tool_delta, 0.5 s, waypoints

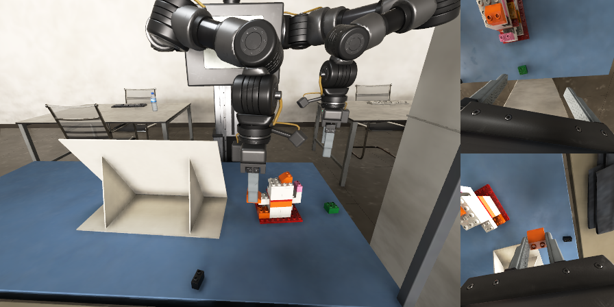R 46 261 406, 0 100 -1, -15 -1 -99, 30. L 291 238 621, 0 100 0, 35 0 94, 110. Base. Camera 436, -1 38 92, 100 2 0

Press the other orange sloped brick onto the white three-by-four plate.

R535406506501500486470 L476539494500499517500 B500500500
